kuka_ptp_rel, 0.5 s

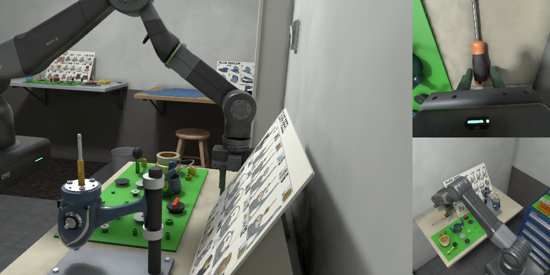R joints -10 68 57 0 55 -81, 708 47 21, 0 0 -100, 100 1 0, 41. Torso joints 471. Base. Camera 747 -768 373, -13 96 -25, 99 15 5

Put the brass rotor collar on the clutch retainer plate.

PTP_REL {A1 -5.52, A2 -11.82, A3 10.69, A4 -0.73, A5 1.22, A6 5.93}
